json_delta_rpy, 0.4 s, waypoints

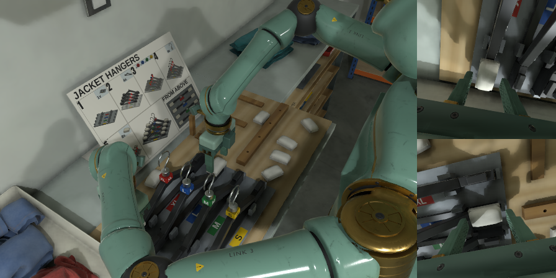R 480 6 87, 0 0 -100, 2 -100 0, 66. L 546 291 88, 0 0 -100, -100 0 0, 48. Base. Camera 132 580 807, 40 -60 -69, -84 -54 -1

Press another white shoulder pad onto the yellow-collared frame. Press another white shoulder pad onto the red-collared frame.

{"right": {"position": {"x": 1.9, "y": -41.8, "z": 22.5}, "rotation": {"roll": 0.1, "pitch": 0.0, "yaw": 24.2}}, "left": {"position": {"x": -7.3, "y": -16.0, "z": 105.5}, "rotation": {"roll": -0.1, "pitch": -0.1, "yaw": -1.3}}, "base": {"forward": 0.1, "left": 0.1, "turn_left": 0.0}}
